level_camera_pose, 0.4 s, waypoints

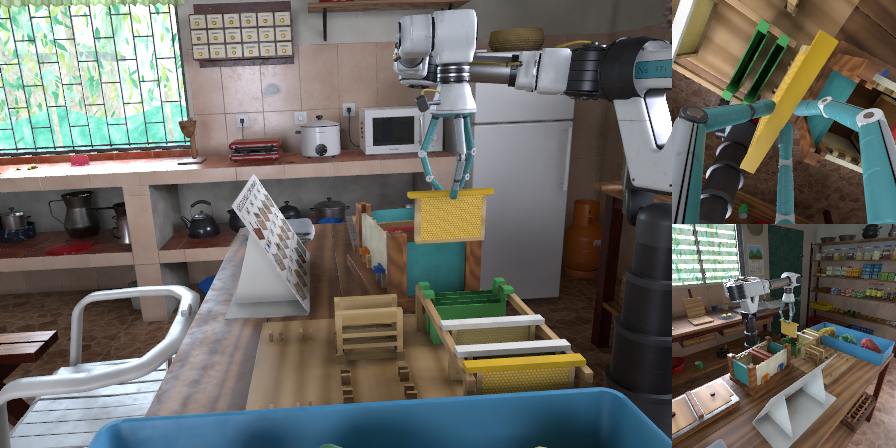R 216 202 960, -1 100 -1, -9 1 100, 18, tips 0 -16 200, 13 9 199, -12 9 199. Base. Camera 496, -1 26 97, 100 4 0
R554550490499600499491501600018t500500500i500500500m500500500 B500500500

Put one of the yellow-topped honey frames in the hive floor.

R548541531500600500486500599004t500520493i495487496m506486496
